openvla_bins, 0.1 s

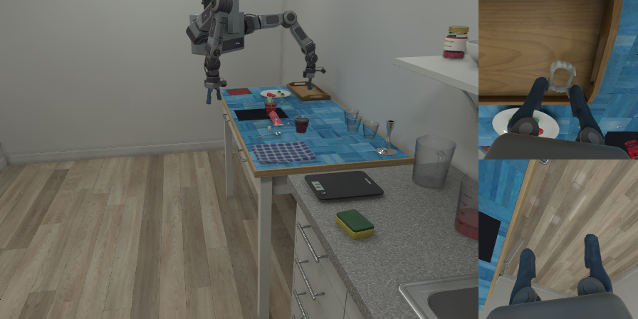R -126 -299 1993, 1 91 41, -58 34 -74, 72. L 447 -463 2534, 1 91 41, -11 41 -91, 32. Base. Camera 1546, -1 -91 -41

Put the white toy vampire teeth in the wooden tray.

128 128 128 128 128 128 255 127 128 128 128 128 128 58 128 128 128
